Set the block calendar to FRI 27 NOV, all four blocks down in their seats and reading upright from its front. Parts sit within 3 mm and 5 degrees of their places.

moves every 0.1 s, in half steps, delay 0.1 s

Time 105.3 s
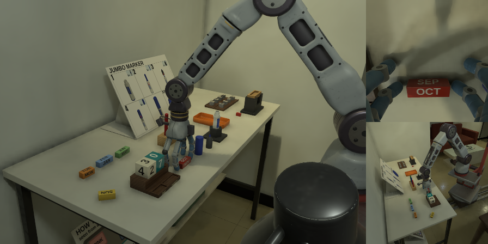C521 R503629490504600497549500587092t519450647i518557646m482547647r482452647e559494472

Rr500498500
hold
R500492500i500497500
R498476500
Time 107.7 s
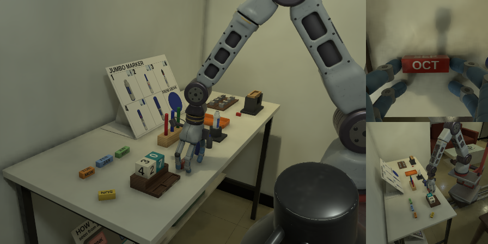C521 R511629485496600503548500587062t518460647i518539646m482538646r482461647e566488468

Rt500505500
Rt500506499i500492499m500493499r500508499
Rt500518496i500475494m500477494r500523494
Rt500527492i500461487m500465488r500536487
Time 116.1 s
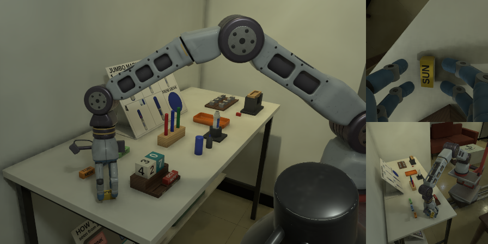C521 R452626437505598483472518594039t518470647i518525647m482526647r482474647e534521449

R500508498t500505500m500497500r500503500
R500508500t500505498i500492498m500493498r500507498
R500508500t500502500i500499500m500499500r500501500
R500504500i500501500
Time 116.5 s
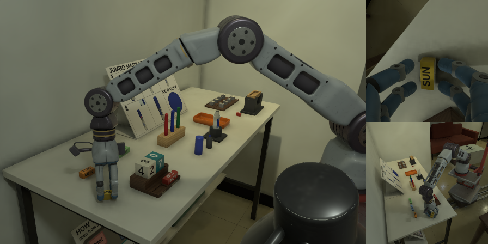C521 R452628437505598483472518594029t518477647i518522646m482523646r482477646e533521449

hold
hold
Rt500504500i500496500m500497500r500503500
Rt500506500m500495500r500505500
Rt500506500i500495500
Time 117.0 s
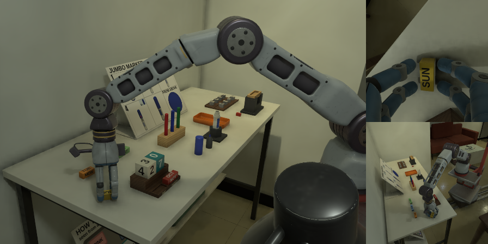C521 R452628437505598483472518594026t518479647i518521646m482521646r482479646e533522449

Rt500502500i500499500m500498500r500502500
Rt500505498i500493498m500494498r500506498
Rt500510496i500486495m500487495r500513495
Rt500513495i500482493m500483493r500517493
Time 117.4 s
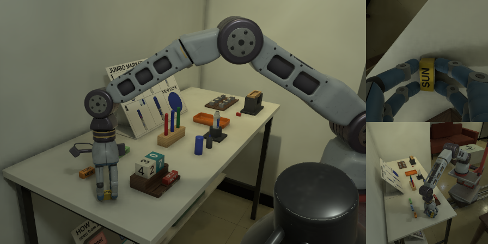C521 R452628437505598483472518594016t518484646i518517646m482516646r482484646e533522449

Rt500511496m500484494r500515494
R502488500500502502500i500484494r500514495
R502464500497504504500t500509496i500485494m500486495r500513495
R506446503491508507500i500486495m500487496r500512496
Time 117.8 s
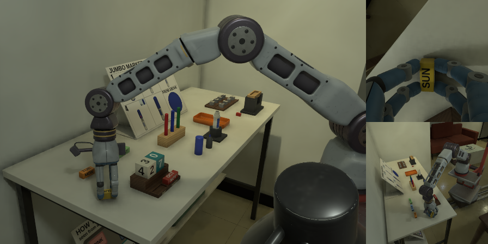C521 R453625437503598482473518595015t518485646i518516646m482516646r482485645e535519449

R512442504483516508500t500509497i500487495m500488496
R516446504476522509500t500508497r500511496
R516456504473524508500
R517468507473526508500
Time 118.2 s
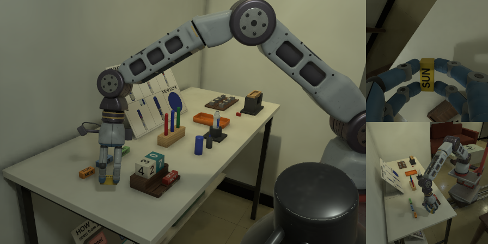C521 R455614437494594468485531594015t518485646i518516646m482516646r482484645e542509454

R517474507475528508500i500488496m500489496r500510497
R517478507476530509500t500507497
R517482507477530507500
R519482505479530507500
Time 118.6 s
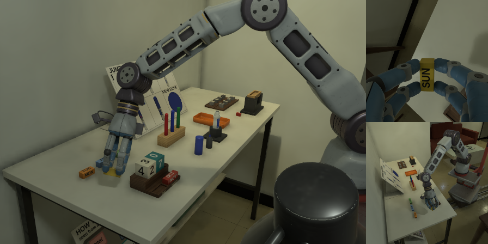C521 R459609438480587454503547588015t518485646i518516646m482516646r482484646e549501459

R519484505481532505500i500489496m500490496
R520486503481534505500
R520490503483534506500m500489496
R520488503485534504500
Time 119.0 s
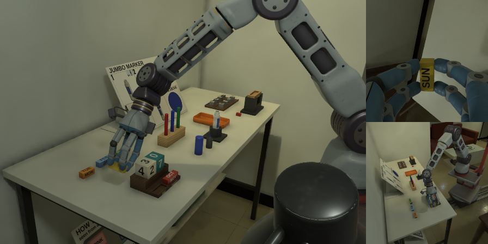C521 R462605438464579450521559578015t518485646i518516646m482516646r482484646e556494460

R519490505488536502500
R522492503488536502500
R522492501490536503500
R522492501492538501500
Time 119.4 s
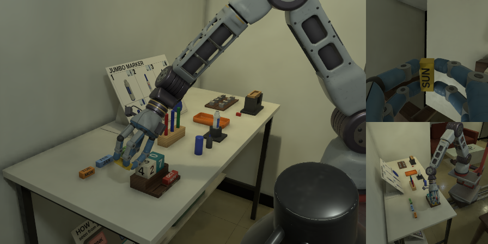C521 R466604439452574453537565566015t518485646i518516646m482516646r482484646e561490460

R522494501494538499500
R522496501496538497500
R522496501496538497500
R524498503497538495500
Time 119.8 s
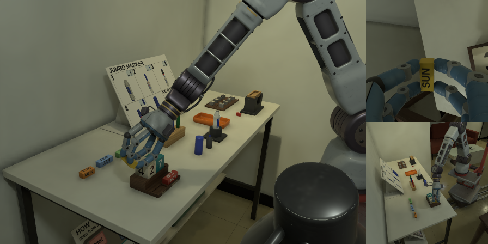C521 R470602440441573466554567551015t518485646i518516646m482516646r482484646e568485456

R524498501495536493500
R524500501495536491500
R524502501496536489500
R522504501494536487500
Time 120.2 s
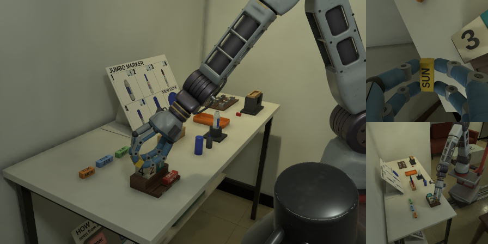C521 R475602441437575480568566532015t518485646i518516646m482516646r482484646e574482453

R520504501494536485500
R522506503494534485500
R522508503494534487500
R522510503494536487500
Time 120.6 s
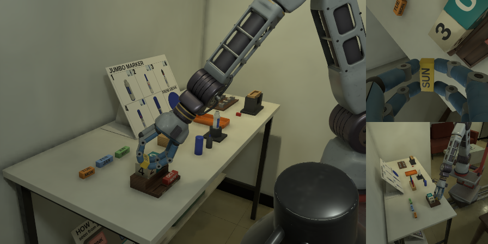C521 R480603442441581492580559510015t518485646i518516646m482516646r482484646e577480449

R522514499496536487500
R522516501496536487500t500507498i500488496
R520520501497536490500
R520524503497536490500
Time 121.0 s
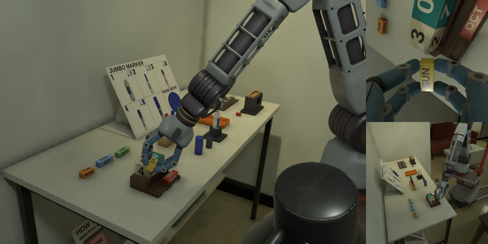C521 R485606443449586503585551485015t518484646i518516646m482516646r482484646e578480447

R520528501498536488500
R520536503498534484500t500506498i500490496m500491497r500509497
R516546502499532482500i500491496r500508497
R512552502498526484500t500505498i500491497m500492497r500507498
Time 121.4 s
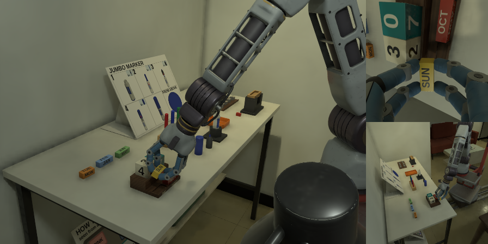C521 R489614444461591515582541461016t518484646i518516646m482516646r482484646e572483443

R508552501500516488500i500492497m500493497
R504540501499508492500
hold
R500504500
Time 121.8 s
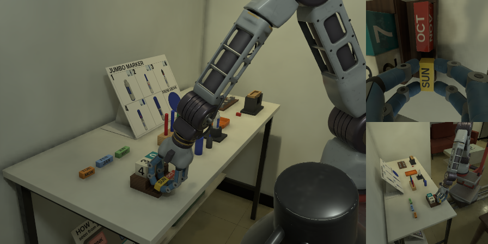C521 R491623444469593517581536454016t518484646i518516646m482516646r482484646e566487442

Rt500506498i500490496m500491497r500509497
hold
R495502505501500496500
R490506511497500490500
R488510510494500489500
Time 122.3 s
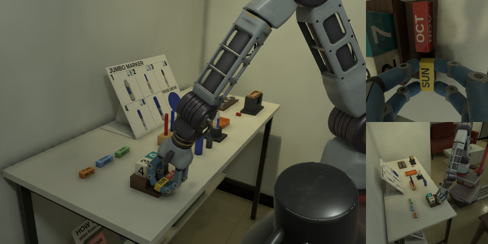C521 R490623444470594517582535454016t518484646i518516646m482516646r482484646e565488442

R495510505
R498506500
R502506498
R502506500
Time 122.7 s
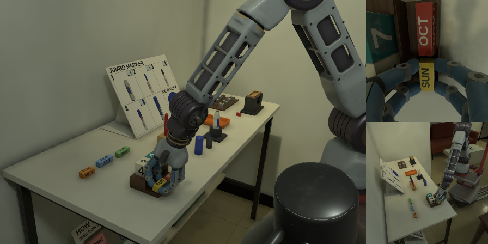C521 R489625445474596515583530453016t518484646i518516646m482516646r482484646e563489443

R502504500
R500502500
hold
hold
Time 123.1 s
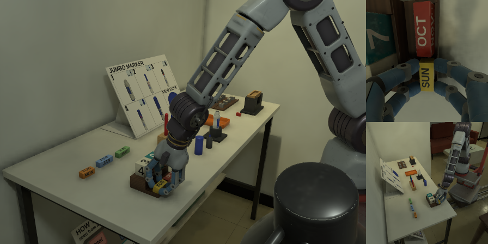C521 R489626445474596515583530453016t518484646i518516646m482516646r482484646e562490443

hold
Rt500503499i500495499m500496499r500505499
Rt501500500i500499500m500499500r500501500
Rt500499500i500501500m500501500r500499500
hold
Rt500499500i500501500m500501500r500499500
Rt500499500m500501500r500499500
Rt500498500i500502500m500502500r500498500
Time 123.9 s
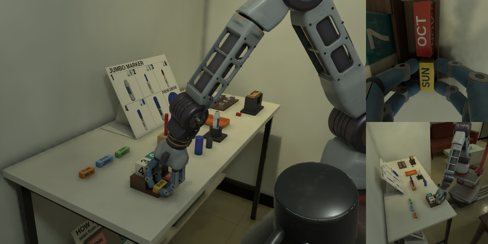C521 R489626445474596515583530453020t519482647i518518646m482518646r482482646e562490443

hold
Rt500498500r500498500
Ri500501500m500501500
R500496500t500499500i500501500m500501500
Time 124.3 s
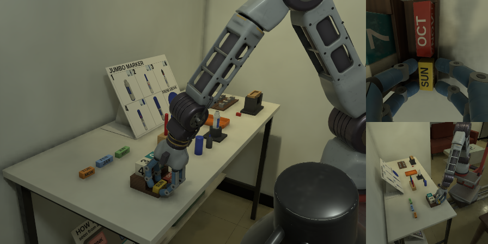C521 R489626445474596515583530453023t519480647i518519646m482519646r482480646e562490443

R500488500i500501500r500499500
R504484499
R509486495i500501500
R511492494m500501500
